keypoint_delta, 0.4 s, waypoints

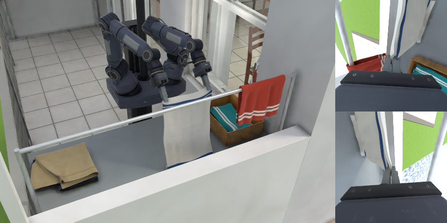R -14 937 1327, 30 73 -62, 32 -68 -66, 3. L 196 936 1427, 30 73 -62, -32 68 65, 3. Base. Camera 2143, 0 60 80, 100 0 0

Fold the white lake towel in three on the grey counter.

R488527524496506507494514512 L487530529501498498498505503 B500500500
